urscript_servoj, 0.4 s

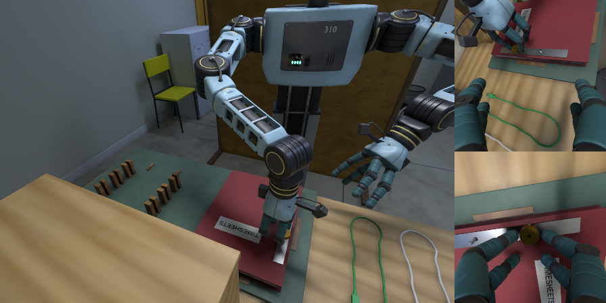R joints 77 15 -96 59 -96 76 -113, 563 -87 56, 0 0 -100, 93 -36 0, 29, tips 18 -22 131, 19 23 131, -19 22 131, -19 -22 131. L joints 70 59 -89 117 -105 38 -126, 477 81 140, 33 -59 -74, -93 -5 -37, 112, tips 18 66 131, 19 -66 131, -19 -67 131, -19 66 131. Torso joints 747. Base. Camera 901 -129 519, -80 -17 -57, -18 98 -5
servoj([1.3513, 0.2599, -1.6723, 1.0372, -1.6793, 1.3252, -1.9698]) # right
rq_move(189) # right
set_thumb([0.018, -0.022, 0.131]) # right
set_index([0.019, 0.023, 0.131]) # right
set_middle([-0.019, 0.022, 0.131]) # right
set_ring([-0.019, -0.022, 0.131]) # right
servoj([1.2267, 1.0249, -1.5518, 2.0443, -1.8292, 0.6636, -2.1995]) # left
rq_move(0) # left
set_thumb([0.018, 0.066, 0.131]) # left
set_index([0.019, -0.066, 0.131]) # left
set_middle([-0.019, -0.067, 0.131]) # left
set_ring([-0.019, 0.066, 0.131]) # left
set_torso([0.747])
set_base([0.000, 0.000, 0.0000])

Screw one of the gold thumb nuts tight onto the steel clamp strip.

servoj([1.3537, 0.2223, -1.6767, 0.9511, -1.6586, 1.3222, -2.5890]) # right
rq_move(190) # right
servoj([1.2266, 1.0250, -1.5519, 2.0454, -1.8316, 0.6634, -2.1979]) # left
set_base([0.000, 0.000, -0.0001])
